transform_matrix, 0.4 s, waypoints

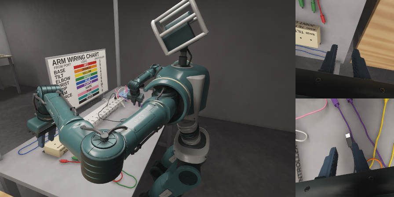R 358 -243 96, 11 -50 -86, -99 -2 -11, 30. L 446 412 212, 34 0 -94, 1 100 0, 30. Base. Camera -63 753 598, 30 -87 -39, -94 -33 3
right matrix: -0.040 -0.994 0.106 0.358 -0.868 -0.018 -0.497 -0.243 0.496 -0.112 -0.861 0.096; gripper: 0.030
left matrix: -0.939 0.006 0.344 0.446 0.005 1.000 -0.003 0.412 -0.344 -0.001 -0.939 0.212; gripper: 0.030
base: 0.000 0.000 0.000

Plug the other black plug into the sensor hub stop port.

right matrix: 0.097 -0.993 0.062 0.361 -0.849 -0.115 -0.516 -0.236 0.520 -0.003 -0.854 0.016
left matrix: -0.939 0.006 0.345 0.446 0.005 1.000 -0.003 0.412 -0.345 -0.001 -0.939 0.212
